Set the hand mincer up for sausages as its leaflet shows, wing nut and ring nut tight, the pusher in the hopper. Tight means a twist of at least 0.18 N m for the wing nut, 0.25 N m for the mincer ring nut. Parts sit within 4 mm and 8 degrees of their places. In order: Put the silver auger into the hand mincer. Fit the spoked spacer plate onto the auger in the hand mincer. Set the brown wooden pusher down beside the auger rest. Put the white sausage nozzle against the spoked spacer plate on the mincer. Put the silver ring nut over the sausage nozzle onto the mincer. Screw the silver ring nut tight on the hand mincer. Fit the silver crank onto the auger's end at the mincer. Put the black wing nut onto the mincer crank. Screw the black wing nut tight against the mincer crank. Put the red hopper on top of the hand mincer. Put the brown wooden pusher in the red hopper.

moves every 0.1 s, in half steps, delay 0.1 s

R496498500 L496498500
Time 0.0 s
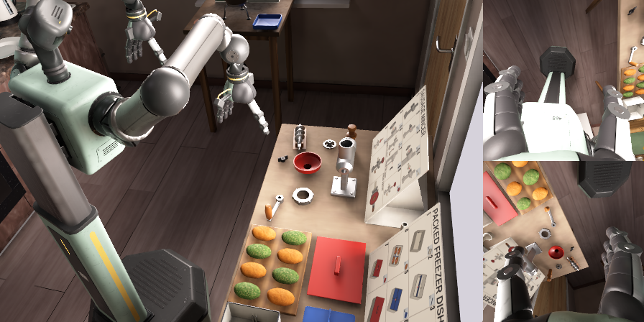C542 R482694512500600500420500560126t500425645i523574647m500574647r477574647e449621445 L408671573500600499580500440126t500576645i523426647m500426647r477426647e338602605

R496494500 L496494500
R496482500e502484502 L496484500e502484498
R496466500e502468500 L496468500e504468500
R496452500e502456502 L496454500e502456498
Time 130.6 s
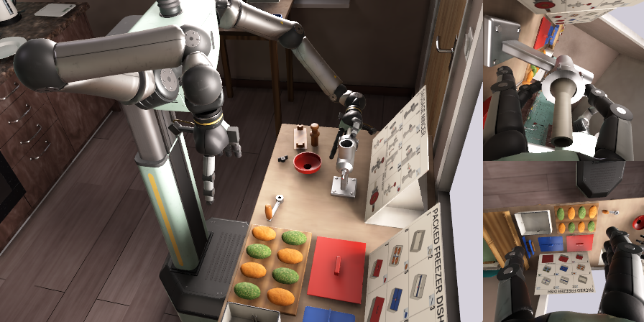C542 R472668432499600500525500597126t500425645i523574647m500574647r477574647e397595437 L566750543472500404535407489067t500543645i523416643m500458646r477411640e526695638

Lt500509500i500486490m500493500
Lt500505500r500492493
Lt500496500i500486489m500503500r500493494
Lt500491500m500507500r500495496
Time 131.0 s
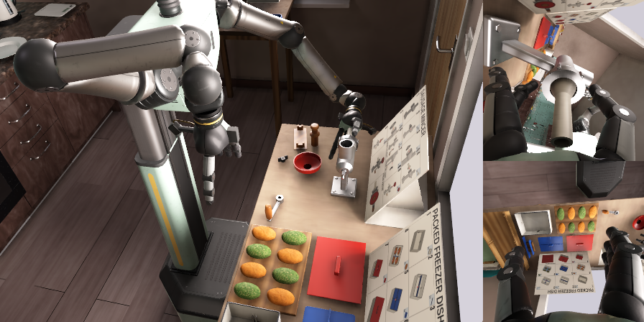C542 R472668432500600500525500597126t500425645i523574647m500574647r477574647e397595437 L566750543472500404535407489082t500551645i523405635m500451646r477400631e526695638

Lt500489500m500510500
Lt500490500m500511500
Lm500505500
Lt500504500m500503500
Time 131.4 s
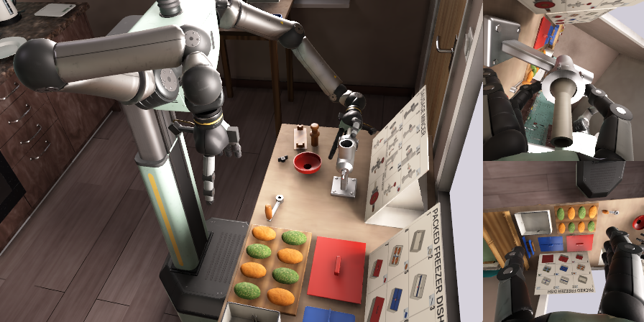C542 R472668432500600500525500597126t500425645i523574647m500574647r477574647e397595437 L566750543472500404535407489064t500542645i523399631m500460647r477397629e526695638

Lt500496499i500500499m500516498r500502502
L499498502499500498500t500486498i500503502m500528494r500505504
L499496502499500496500t500479496i500506505m500535490r500508506
L499496502498500492500i500506504r500506505
L499496502497500490500t500478496i500504503m500536490r500506505
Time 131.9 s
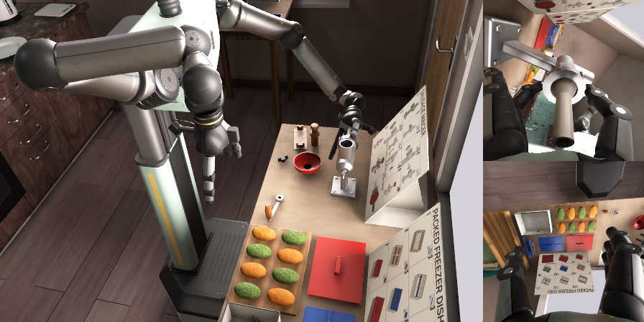C542 R472668432499600500525500597126t500425645i523574647m500574647r477574647e397595437 L566750543472500404535407489061t500541645i523405636m500463646r477402633e526695638

L499496502497500490500i500503502m500536489r500507505
L499496502497500488500
L499498502500500500500i500501500r500504503
Li500499499r500505503
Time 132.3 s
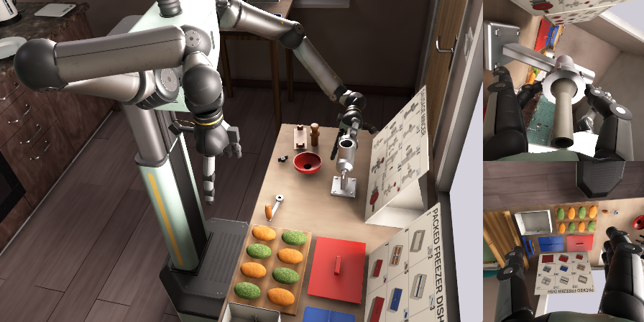C542 R472668432499600500525500597126t500425645i523574647m500574647r477574647e397595437 L566750543472501404530405490060t500541645i523412641m500463646r477410639e527695638

hold
Lr500502501
Lr500502501
Lt500482497i500496498m500529493
Lt500493499i500499499m500512498r500501500
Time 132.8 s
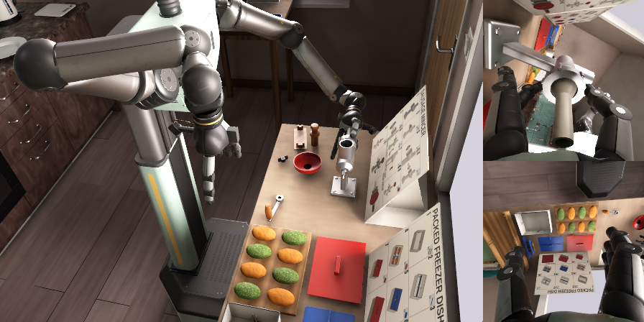C542 R472668432500600500525500597126t500425645i523574647m500574647r477574647e397595437 L566750543472501404532406490060t500541645i523415643m500463646r477415642e527695638

Lt500501500i500501500m500500501r500499500
Lm500499500
Lt500501500i500500501
Lt500501500i500498499m500500499
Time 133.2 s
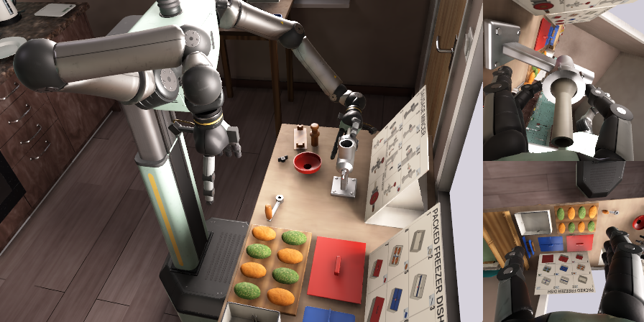C542 R472668432500600500525500597126t500425645i523574647m500574647r477574647e397595437 L566750543472501404532406490064t500543645i523416643m500461647r477414642e527695638

Lt500502500i500497499m500498500r500497498
Lt500506500i500493496m500493500r500493495
Lt500511500i500489493m500489500r500493495
L496498501m500490500r500487490
Lt500504500m500495500
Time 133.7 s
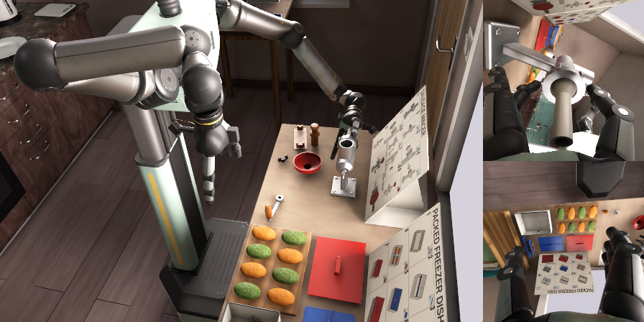C542 R472668432499600500525500597126t500425645i523574647m500574647r477574647e397595437 L567750543472501404531406490080t500550645i523407637m500452647r477411640e527695638

Li500496497m500499500r500491493
Ri500504498r500504498 Li500496497
Ri500513494r500513494 Li500496497r500496497
Ri500518490r500518490 Li500496496r500496496
